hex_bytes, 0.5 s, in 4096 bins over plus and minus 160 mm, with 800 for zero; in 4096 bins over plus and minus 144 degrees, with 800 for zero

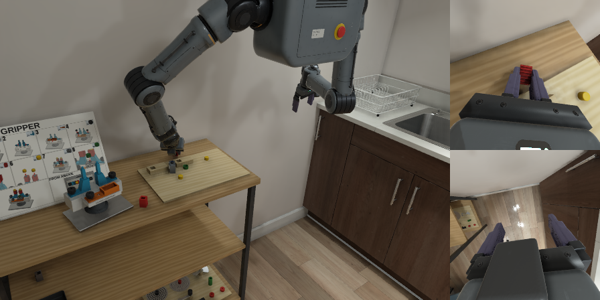R 424 611 1676, 3 95 31, 82 -21 54, 94. L -191 739 1373, 2 71 71, 100 0 -3, 23. Base. Camera 775, 2 47 88, 100 -4 0

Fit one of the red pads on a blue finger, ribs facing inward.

800800800800800800000A0376A47C81C7C482CFFF800800800
